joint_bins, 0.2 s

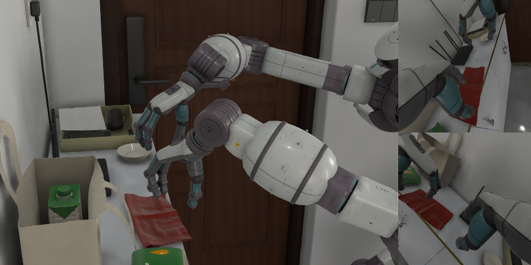R joints 136 31 -86 93 67 -66 49, 874 20 1088, 16 7 -98, 93 33 17, 66, tips 21 16 153, 30 102 155, 6 104 155. L joints 120 48 -64 85 91 -73 -10, 867 239 1045, 3 -2 -100, -71 71 -3, 70, tips 21 -14 154, 30 -104 155, 6 -105 155. Torso joints 312. Camera 1044 1404 1679, -18 -91 -37, -98 19 1

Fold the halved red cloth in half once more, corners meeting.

128 128 128 128 128 128 128 107 128 132 128 128 123 128 128 122 128 126 123 130 120 136 125 109 115 128 124 128 128 133 128 128 134 128 128
